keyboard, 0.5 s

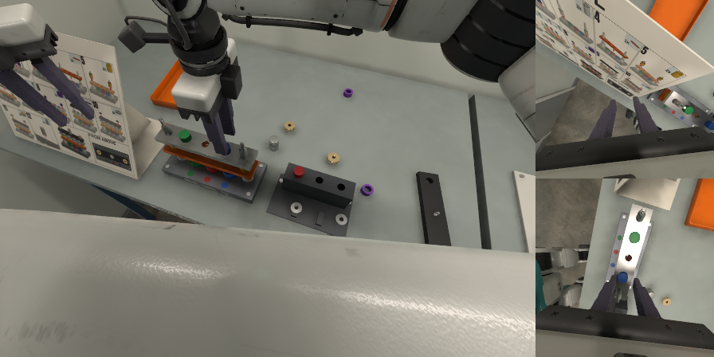R -86 354 278, -1 100 0, 22 0 97, 39. L -376 315 307, 0 100 0, 93 0 37, 39. Base. Head 5 62. Camera 508, 0 88 47, 100 0 0

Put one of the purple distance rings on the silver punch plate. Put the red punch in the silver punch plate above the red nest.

R> d63 r26 w55 i2 e13 j5 z11 L> d118 r3 s15 z5
